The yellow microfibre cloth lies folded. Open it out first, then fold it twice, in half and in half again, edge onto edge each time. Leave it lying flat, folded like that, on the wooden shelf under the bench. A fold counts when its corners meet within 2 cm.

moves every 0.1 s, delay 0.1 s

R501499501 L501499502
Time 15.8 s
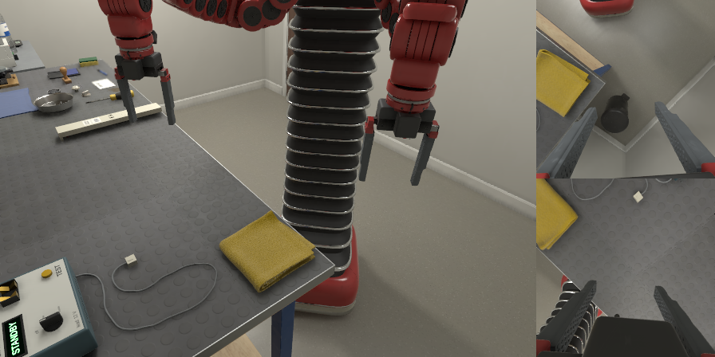C535 R431584427500600500401500517080e443522475 L549591379500600500599500483080e571524423

R501496501 L502496502
R501490501e501491497 L501490502e498490499
R502481501e501483497 L502481501e498482499
R502473501e501476497 L502474501e498475499
R502473501e501476497 L502473502e498474499
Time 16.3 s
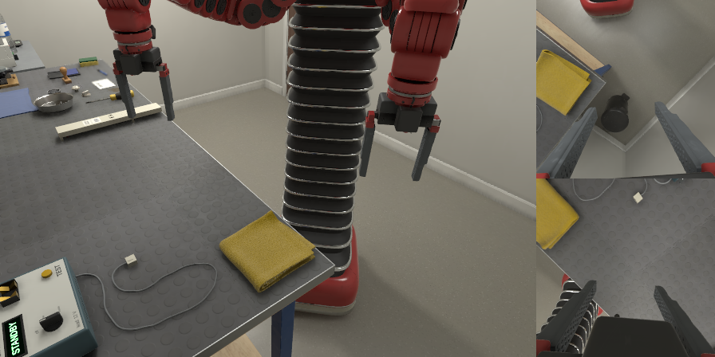C535 R431579427500600500401500517080e443517475 L549586378500600500599500483080e571519423

R501474501e500476497 L501475502e498475499
R501475501e500475497 L501475502e498475499
R501472501e500472497 L501473501e498472499
R501471501e501471498 L502471502e499470499
R501472502e501472498 L502472502e498472498
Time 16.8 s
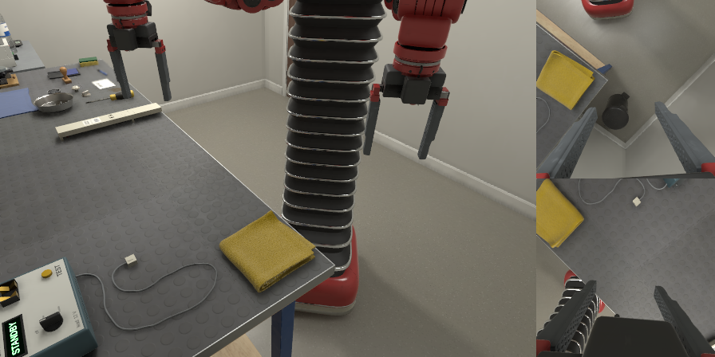C535 R431569427500600500401500517080e443509475 L549576378500600500599500483080e571510423

R501474502e501474498 L502475502e498474498
R501480501e501478498 L501480502e499479498
R501488501 L501488501
hold
L502499502
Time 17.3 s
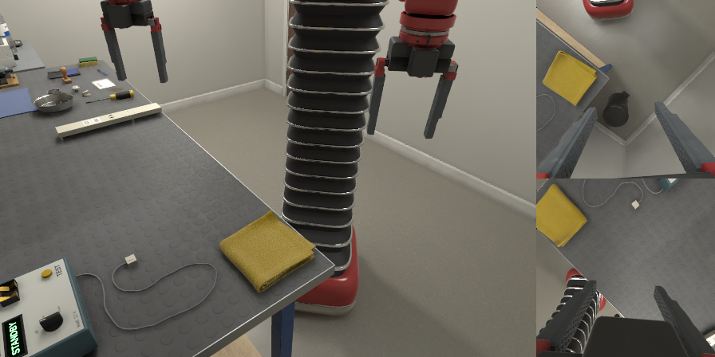C535 R431560427500600500401500517080e443498475 L549567378500600500599500483080e571500423

hold
hold
hold
R502498501 L505501501498502500500
L510505500496505500500
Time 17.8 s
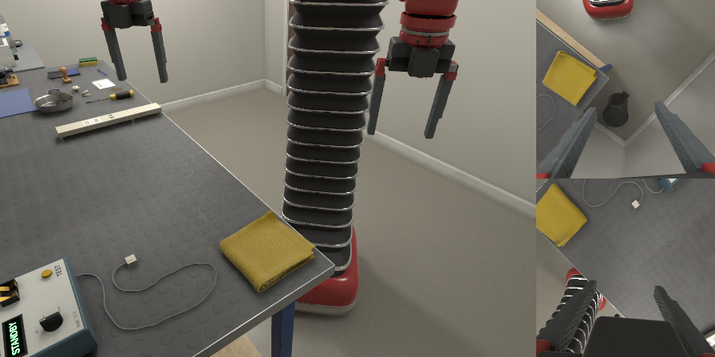C535 R431560427500600500401500517080e443498475 L549567379500600500599500483080e571500423

L517511499493510499500e520520508
L523516499491513499500
L527519498488516499500
Re500499498 L527518498488516500500e533519522
L521515500491513500500
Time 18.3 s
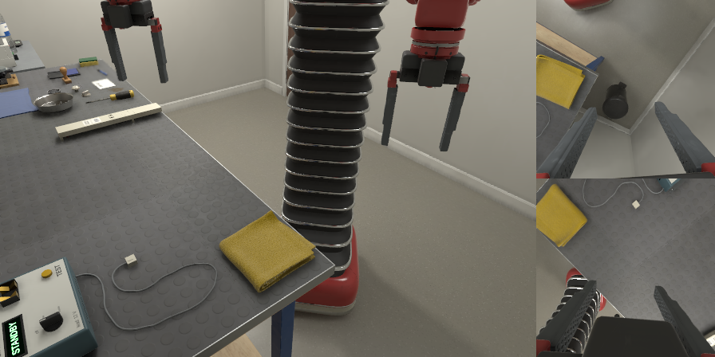C535 R431560427500600500401500517080e443498475 L557573377501599487594495467080e580509428

L514509500494509500500
L507505500496506500500
R500499501 L499499496495508499500
L499497495495508499500e489529504
Re500501498 L506502500497504500500e478549508
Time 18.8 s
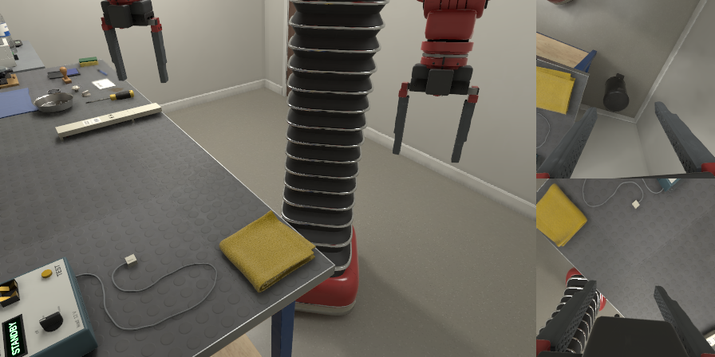C535 R431560427500600500401500517080e443498475 L561576376499598478589491454080e588512434

L513509506e476554507
L517511507500499501500e483538509
R501499501 L513510506499502499500e487523507
L515509505497507498500e484523509
R502498501 L522515510497513497500e479529514
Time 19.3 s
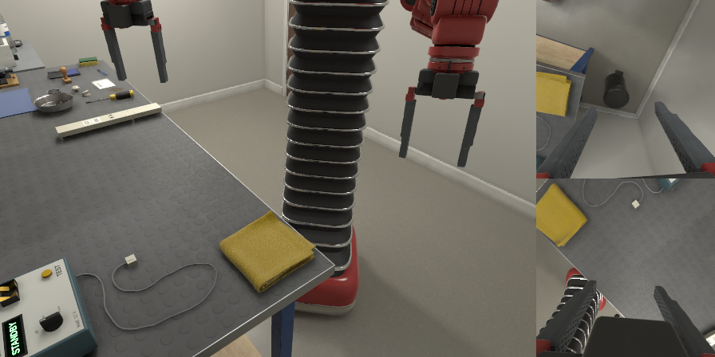C535 R431560427500600500401500517080e443498475 L566579376497597475586489450080e580529439

L532521515498517497500e480533516
L537526521499520496500e486530516
L541528523499521495500e493526514
L541528524499522495500e499523513
L541528524500522494500e503522509
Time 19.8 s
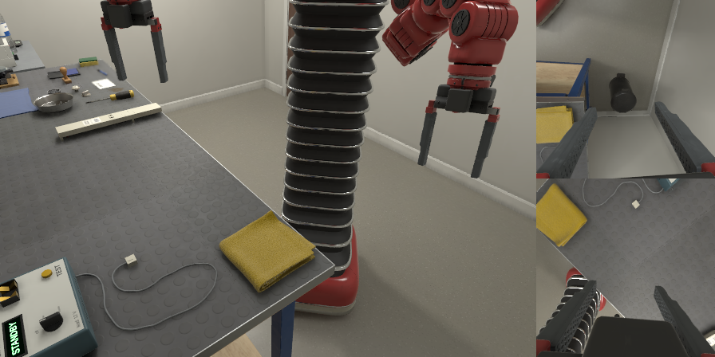C535 R431560427500600500401500517080e443498475 L579589383494596473570485430080e574540445

L541526524500522494500
R501499501 L540527524500523494500
L541526523499522495500
L540527524500522495500
L541526523500522495500
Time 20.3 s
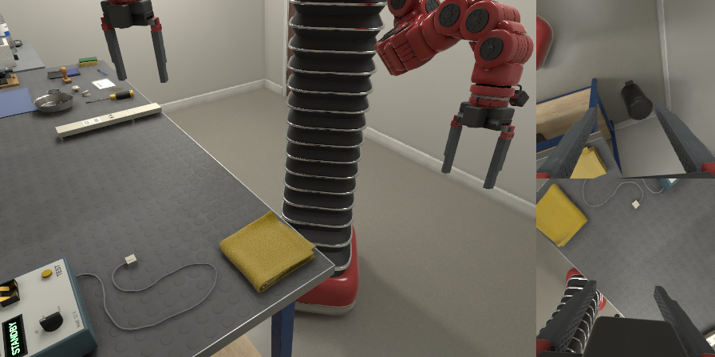C535 R431560427500600500401500517080e443498475 L596601392492596474541480411080e577549449

L540526523500523495500
L540526523500523496500
L539525523499522496500
L539524522499521496500
L534522520499519496500
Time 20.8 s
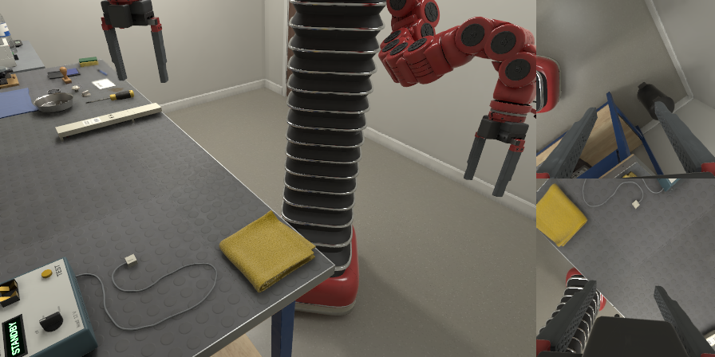C535 R431560427500600500401500517080e443498475 L613613402490597477508477403080e587558452

L525517515500515497500
L516510510500509498500
L508504505
hold
hold
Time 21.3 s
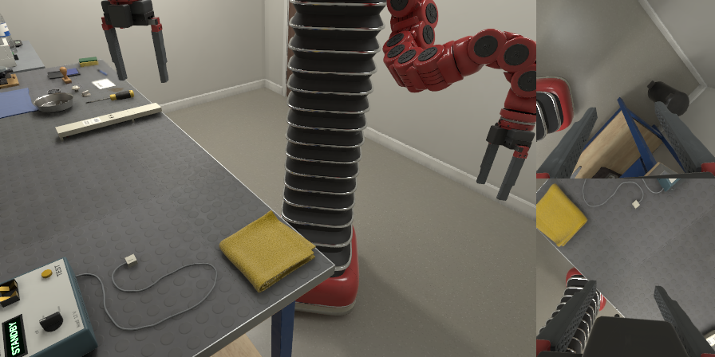C535 R431560427500600500401500517080e443498475 L622619406489597478491477403080e595563454

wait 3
L501498502
hold
L501498502
hold
hold
R501499500
R503500496499501500500
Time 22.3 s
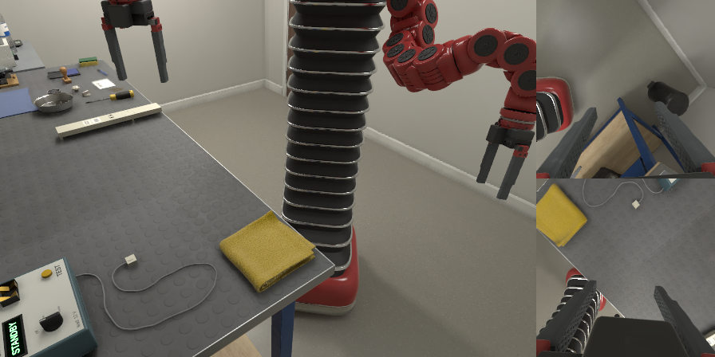C535 R431560427500600500401500517080e443498475 L622618407489597478491477403080e594563454

R506503489498503500500
R511507480496506500500e507509486
R516513471495509499500e510515479
R521518462494512499500e514523474
R527525455494515498500e520526469 Le500497501
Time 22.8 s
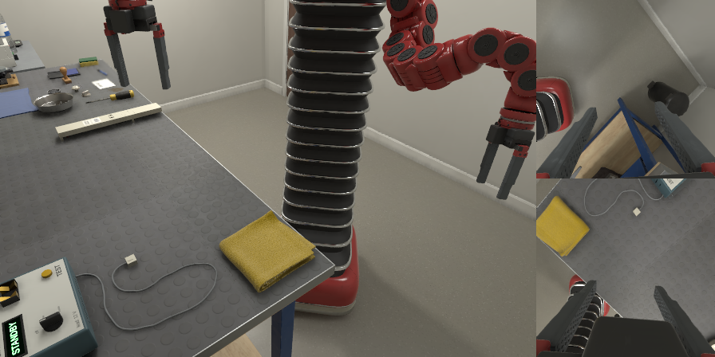C535 R434563421500600497403501523080e445500471 L622619407490597478491477403080e594562454

R534531451494517499500e526531465 Le500498499
R541540450494518498500e532536464 Le501501499
R547546452495519498500e538541463 Le501501498
R553555456496520499500e545546466
R557561462498520500500e551549467
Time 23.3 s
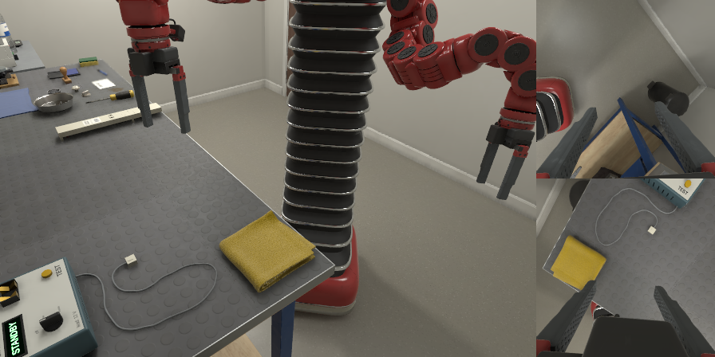C535 R448578400502599489411507546080e456514456 L622618407490597478491477403080e594561454

R560567471499520501500e554552472
R561568478500518502500e557553476
R559568488500517503500e557553484
R556566496500514504500e555551489
R549560502500512505500e551545495
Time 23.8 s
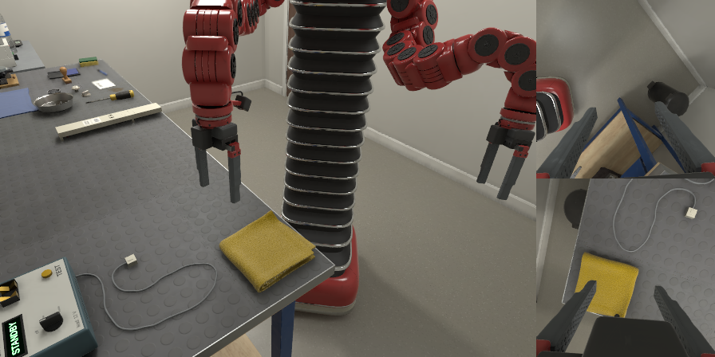C535 R476609387498599490429506570080e483540443 L622618407490597478491477403080e594561454

R543554507501510505500e546539499
R534544508500508505500
R526534509500505504500
R516522507499503503500
R508511505
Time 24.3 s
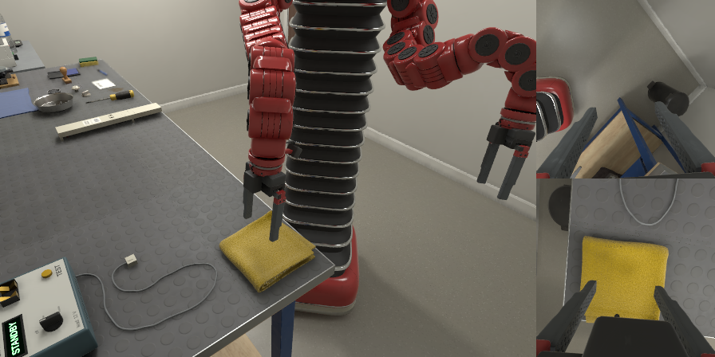C535 R492630388490599492438500579080e497552443 L622619407489597478491477403080e594561454

hold
hold
R499498502500500500500
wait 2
R500499502
hold
R500498503
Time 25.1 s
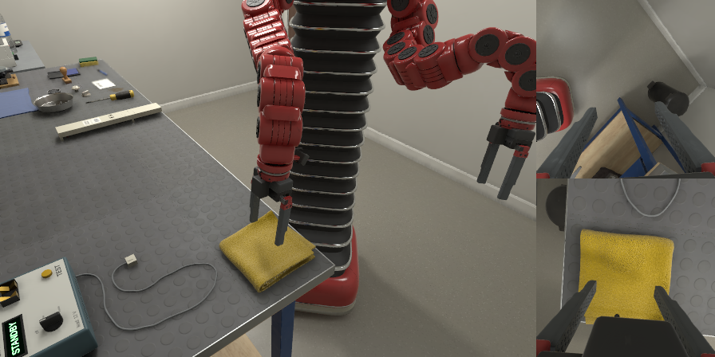C535 R494633389489599491439500579080e500555444 L622619407489597478491477403080e594561454

hold
hold
hold
hold
R498505501500500500496
R496513499500500500490
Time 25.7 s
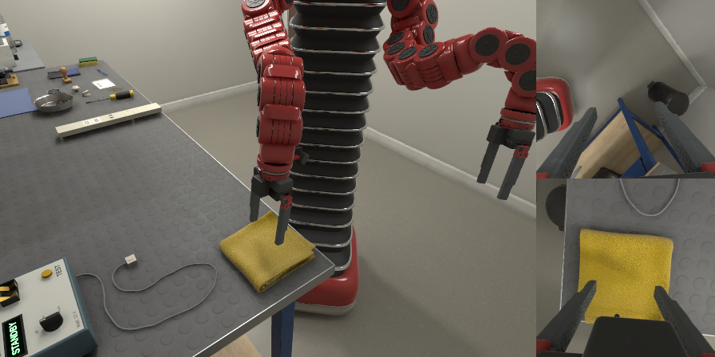C535 R494632390489599491439500579080e500555445 L622619407489597478491477403080e594561454

R494521498
R495524496
R496523499500501500500
R498517499
R500512501
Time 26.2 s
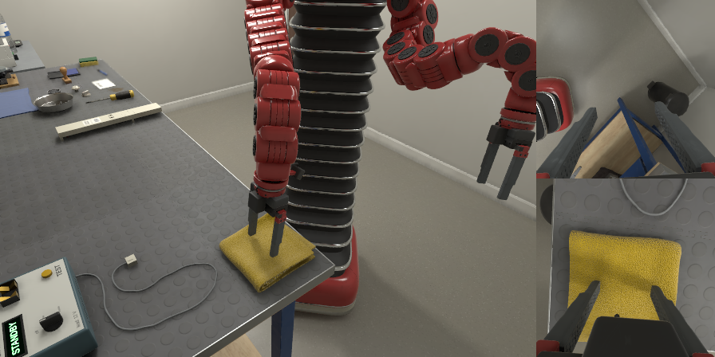C535 R492643388489599492440500580070e498554439 L622619407489597478491477403080e594561454

R500508503
hold
R500501502
hold
hold
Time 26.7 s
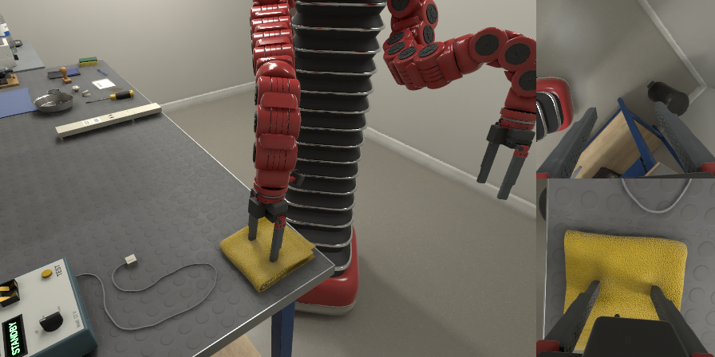C535 R492645388489599492440500580070e499555439 L622618407489597478491477403080e594561454

R500499502
hold
hold
hold
Re502505502
Re504511504
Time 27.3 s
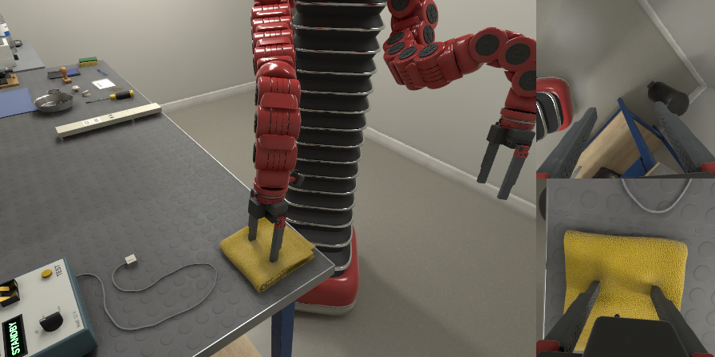C535 R492645388489599492440500580070e500555439 L622618407489597478491477403080e594561454

Re507515505
Re508512504
hold
Re507499497
hold
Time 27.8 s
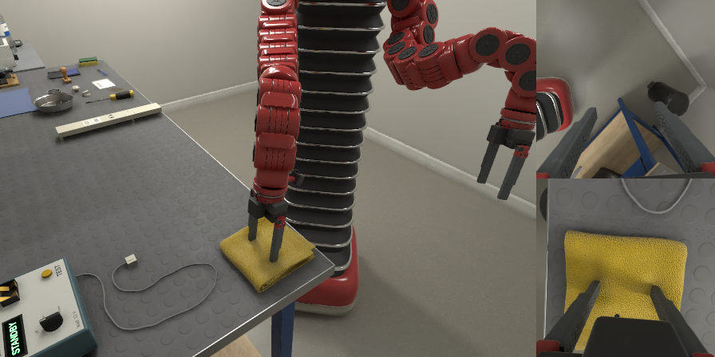C535 R492645388489599491440500580070e502560441 L622619407489597478491477403080e594561454

Re509490493
R498501504500499500500
R495501507500498500500e503501502
R486501514500495500500e493516514
R475501524501492500500
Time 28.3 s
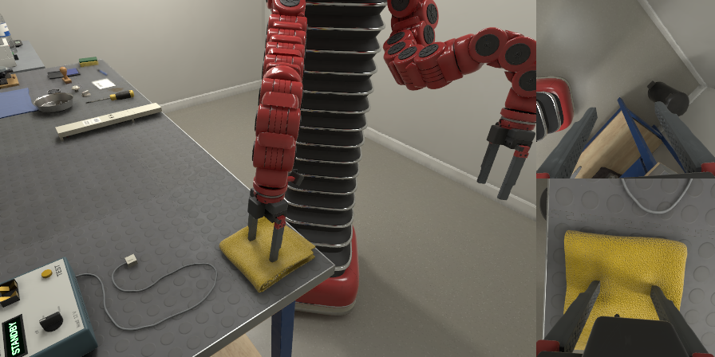C535 R491645388489599491439500579070e504561442 L622619407489597478491477403080e594561454

R465500531501490499500
R459501536502488499500
R456502537502487499500
R456501537502487499500
R457501538502487498500
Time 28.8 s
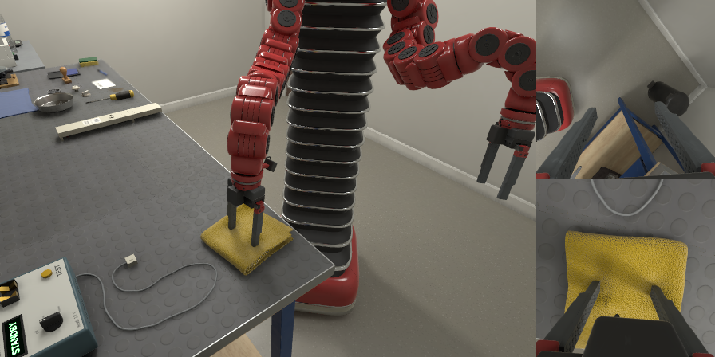C535 R478645400491599491428500569070e492573455 L622618407489597478491477403080e594561454

R458501539502487498500
R459501541503485499500
R461501543503483500500
R464501545502481500500e465506537
R465500547502480500500e466505539
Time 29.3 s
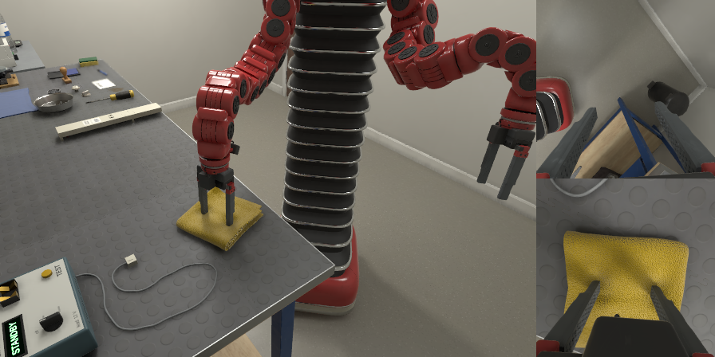C535 R461645417495600492415500552070e477579470 L622619407489597478491477403080e594561454

R466502549503480500500
R467501548503479500500
R467502548503479500500
R467501548502479499500e469495540
R467500548502479499500e469489541
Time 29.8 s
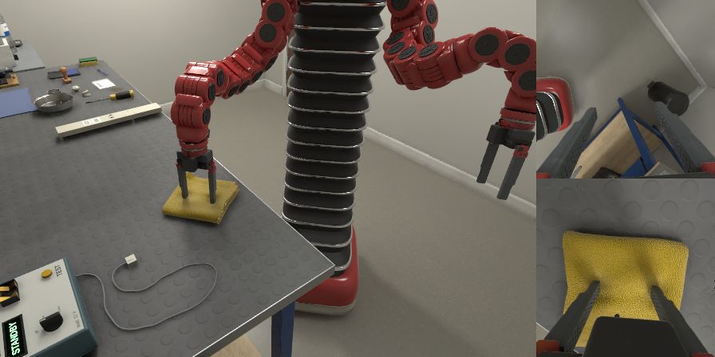C535 R447645436497600494403498524070e463580488 L622618407489597478491477403080e594561454

R465500548502480500500e471487540
R466501548502479500500
R467501548502479500500
R467500548502479500500
R467500548502479500500
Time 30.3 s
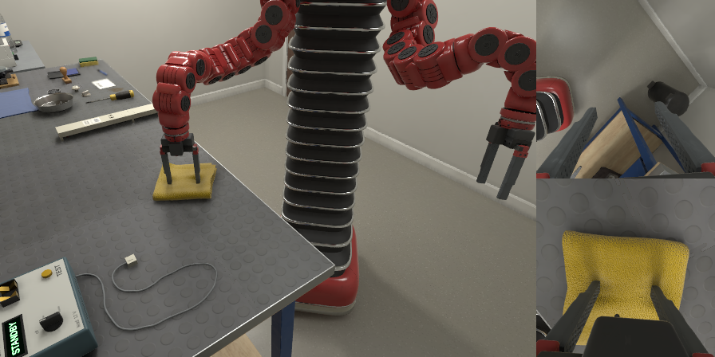C535 R432645458499600495401499489070e450576508 L622618407489597478491477403080e594561454

R467501548502480501500
R467501548502479501500
R467501548502479501500
R467501548502479500500e490499525
R470501545502481500500e492503522
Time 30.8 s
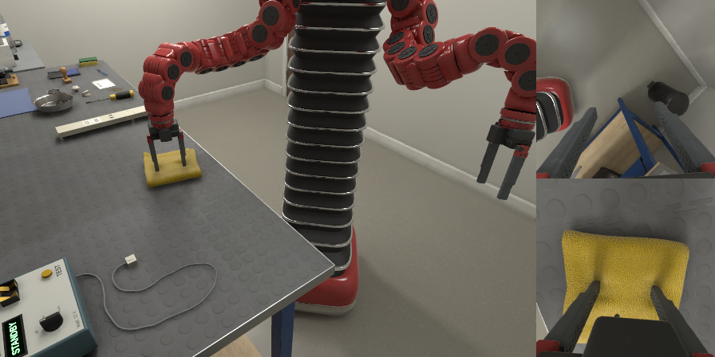C535 R418645477500600498409499459070e445573521 L622618407489597478491477403080e594561454

R474501540502484500500
R481500529501488501500
R489498518501493501500
R494492509500497503500
R497483504498499504500
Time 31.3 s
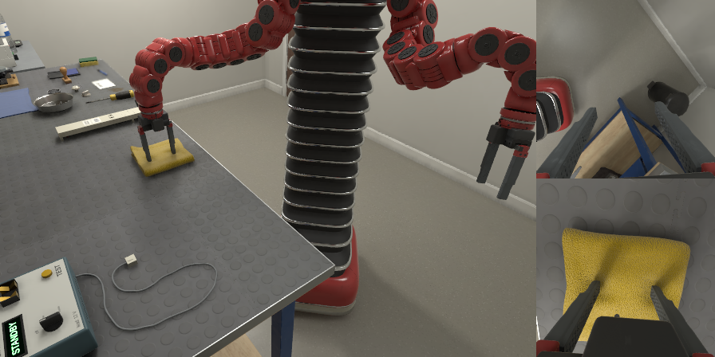C535 R410645490500600499418499443070e443573527 L622618407489597478491477403080e594561454

R493475504497500507492
R486470507496500508493e499491517
R474470510497500508480e495490512
R462473514497500507500e490491507
R459478515498500506483e488491502
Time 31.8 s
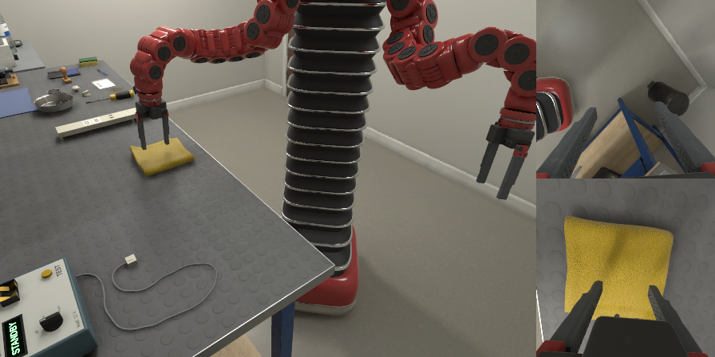C535 R405635493490599496419490442061e443570533 L622618407489597478491477403080e594561454

R465484513499500505500
R479491510
R490495506500500502500
hold
hold
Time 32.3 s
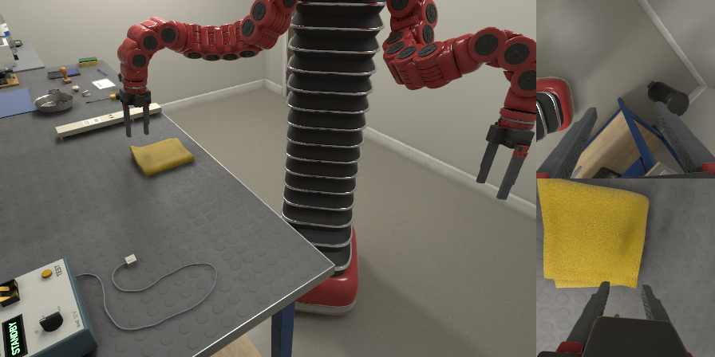C535 R391629497484599494420484442044e439566534 L622618407490597478491477403080e594561454

hold
hold
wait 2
R501499499
hold
hold
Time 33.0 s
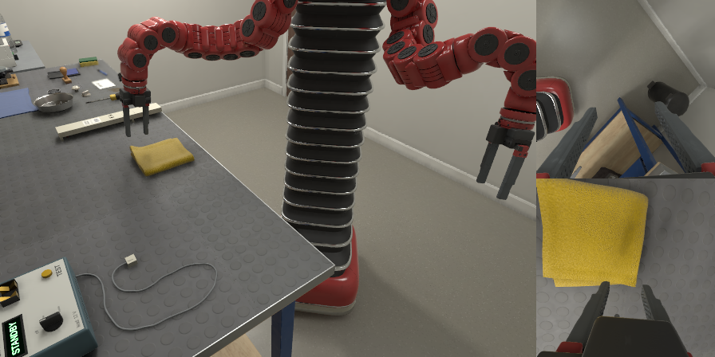C535 R391629497484598494420483442044e439566534 L622618407490597478491477403080e594561454

hold
R498506500501500497500
R496515500502501493500
R493525498504501489500
R494531498505501487500
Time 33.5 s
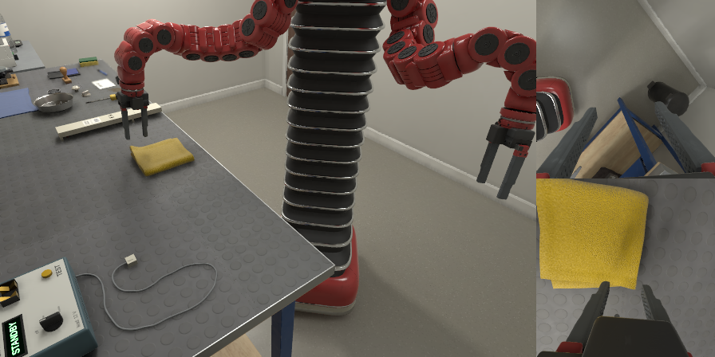C535 R390632497488599496419488443044e438567531 L622618407489597478491477403080e594561454

R497530498504500490500
R500524500503500494500
R501517501
R501511502501500500492
R500506501
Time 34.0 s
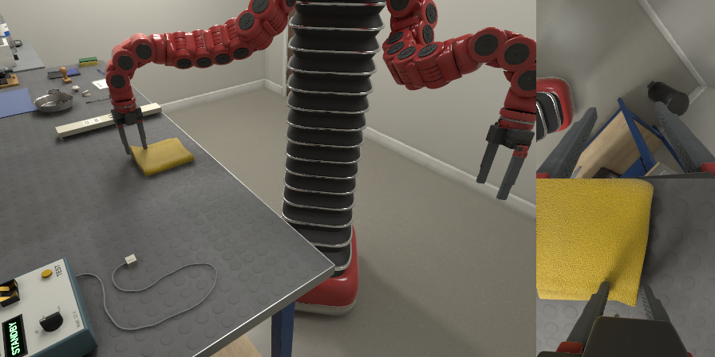C535 R389643496501600500418500443044e433568516 L622618407490597478491477403080e594561454

hold
R499501499500500501492
R499500499
R499499499500500500492
R499499499
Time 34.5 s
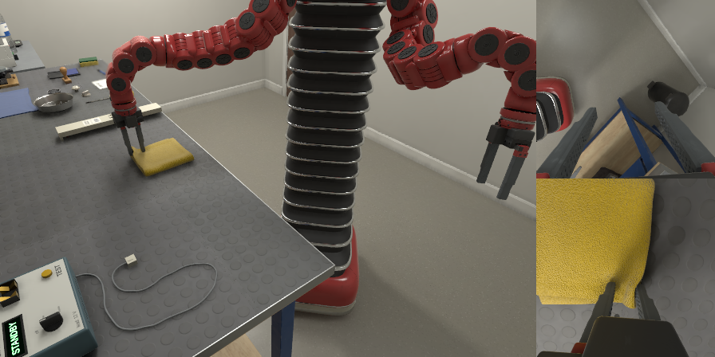C535 R388645496500600500418500443022e434569515 L622618407490597478491477403080e594561454

R499499499500500500492
R498499499
R498499499499499501495
R499498499
R501496498500500500497
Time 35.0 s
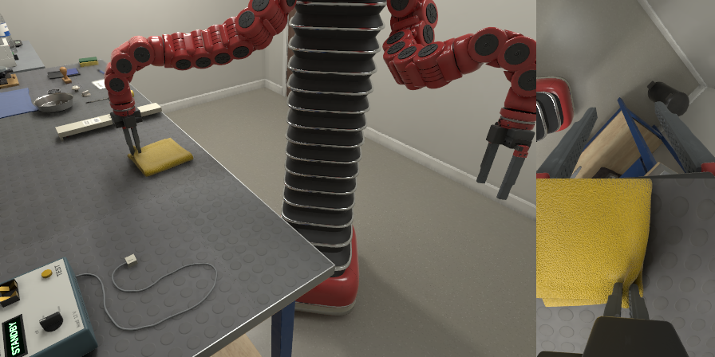C535 R387645495500600500418500442009e433568513 L622618407489597478491477403080e594561454

R503491497500500500500
R506484494500500500497
R509477492
R511476493
R510479495
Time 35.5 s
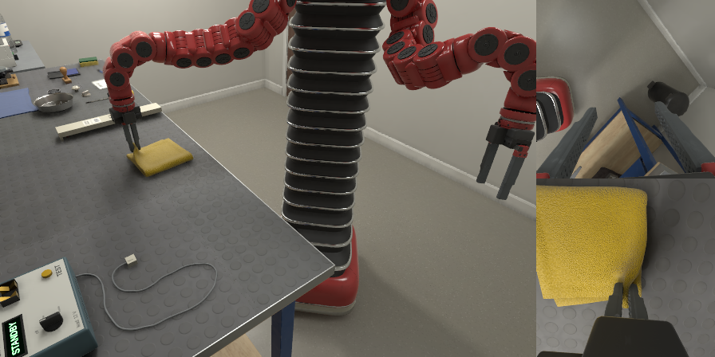C535 R389639492500600500418500442008e434567514 L622618407490597478491477403080e594561454

R507487498
R504493499
hold
hold
hold
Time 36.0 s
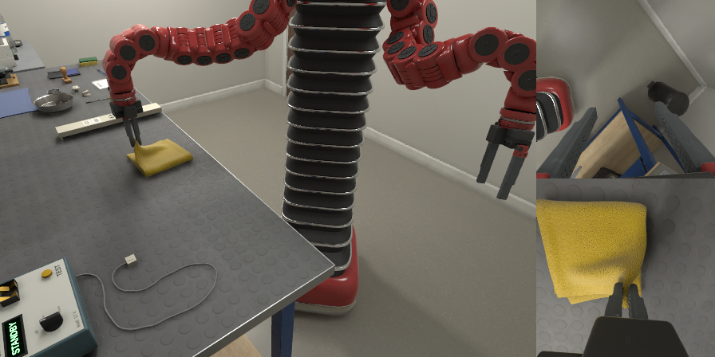C535 R391635491500600500418500442008e434565516 L622618407490597478491477403080e594561454

R505496494499500502500
R511493486499500504500
R520488474499501507500
R527484464499501509500
R532483458499501511500e518500495
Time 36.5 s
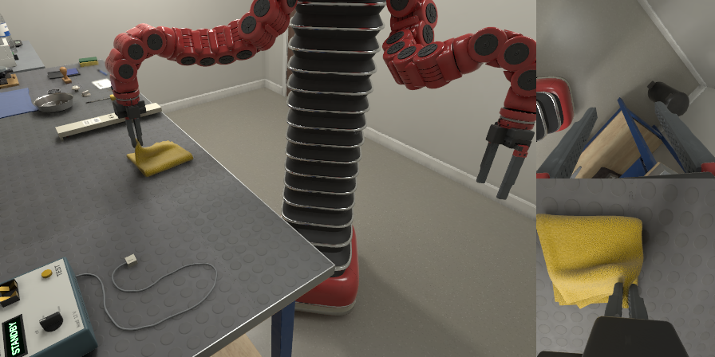C535 R395633485494600500418495443008e436566517 L622618407490597478491477403080e594561454

R533483455499500511500
R534490455501501511500
R533497456503501510500
R533506457506502510500
R532511457508502510500
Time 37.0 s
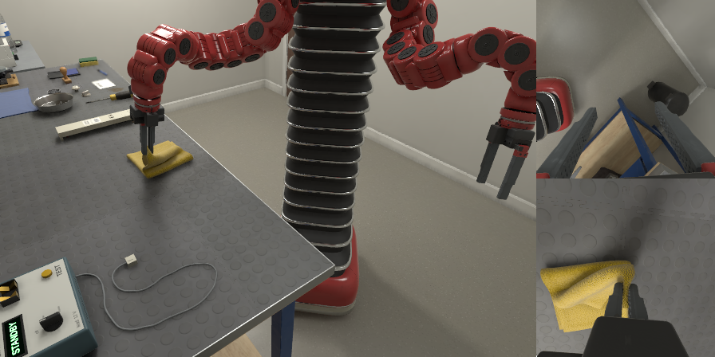C535 R410629464477597503419482444008e447568506 L622618407490597478491477403080e594561454

R530516459509502510500
R528519463509503509500e540507442
R524521469508502507500
R520521474507502506500
R516521478505501505500
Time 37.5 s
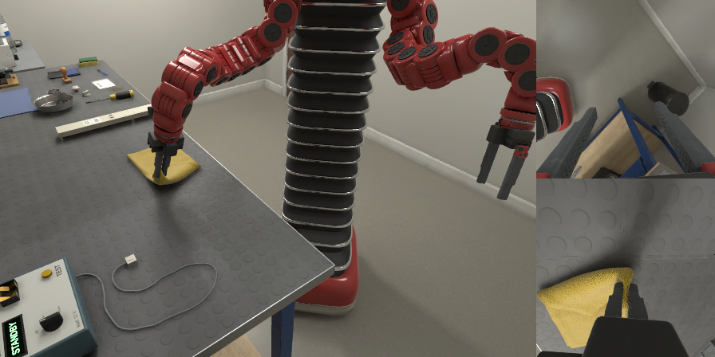C535 R421637449467593516419481444008e460571486 L622618407489597478491477403080e594561454

R514520482505501505509
R511514489
R506507494502500502523
R502503500
hold
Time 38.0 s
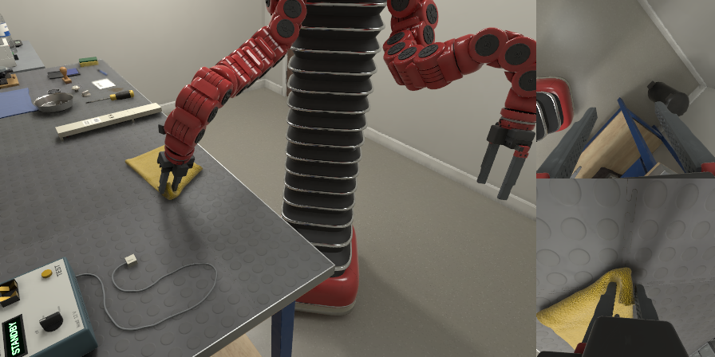C535 R426644442462590522420480444030e472574472 L622619407489597478491477403080e594561454

R500499501
hold
hold
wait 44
R501498501500500500504
R502491499
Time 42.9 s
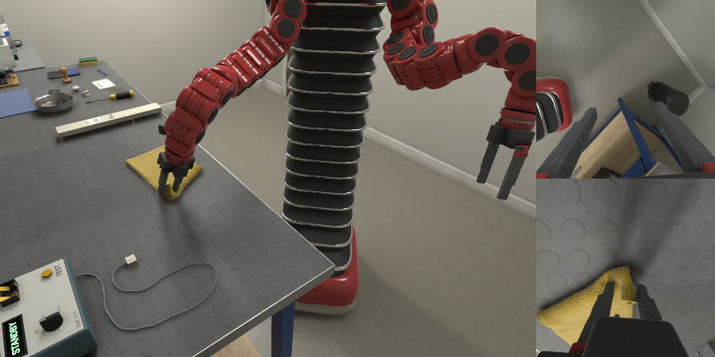C535 R426644442462590522420480444031e472574472 L622618407489597478491477403080e594561454

R504484496
R504477496498502500500
R504476497497505500500
R502481503495511501500
R500487508494516501500
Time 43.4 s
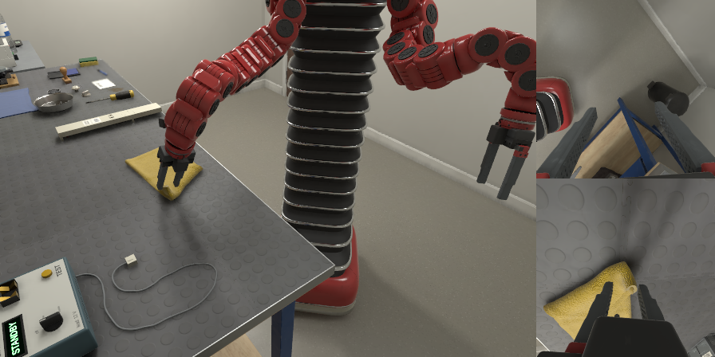C535 R427637440463590521419479446035e471571472 L622619407489597478491477403080e594561454

R498492511492519501500
R497495514492521500500
R498496514491521500500
R499495513491521501500
R499495513491521501500
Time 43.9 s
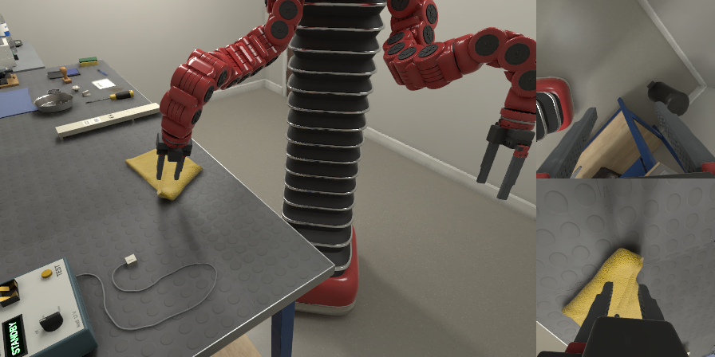C535 R427634445467592520408473472035e466570477 L622618407489597478491477403080e594561454

R498495512491521501500
R498495513491521500500
R498496514491521500496e486495518
R498495514491521501500e487495519
R497496514491521501500e488495517
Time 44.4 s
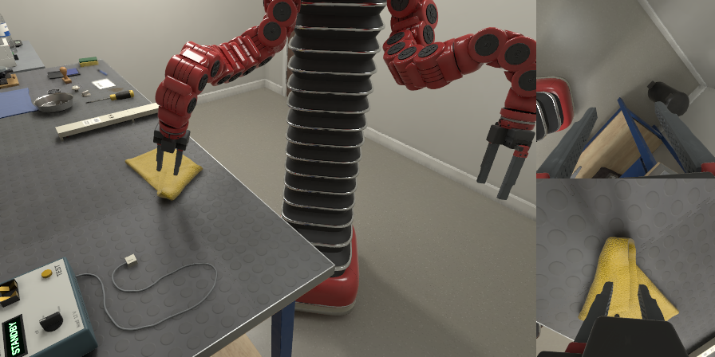C535 R426632450472595517405470510031e459569487 L622618407489597478491477403080e594561454

R498496513491521501500e489499517
R497495513491521500500
R498495512491521500500
R497495513491521500496
R498495513491521501500
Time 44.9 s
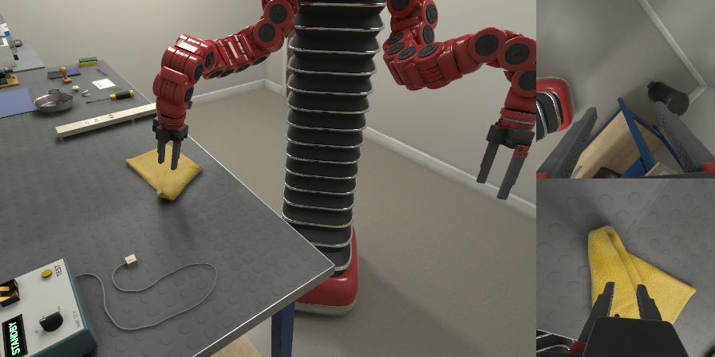C535 R425630456475596512414472543026e454569495 L622618407489597478491477403080e594561454

R497494512491521501500
R498495512491521501500
R497496513491521501500
R498496513491521501500
R497495513491521501500e493494521
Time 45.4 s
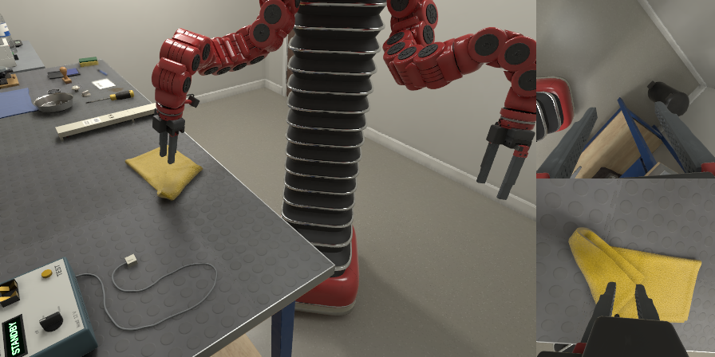C535 R424628460476597507431478569027e452569502 L622618407489597478491477403080e594562454

R498495512491521500500e493492521
R497495512491520500500e494494521
R497495513491521501500e496498519
R497495512491521501500e498502519
R497495512491521501500e499503518
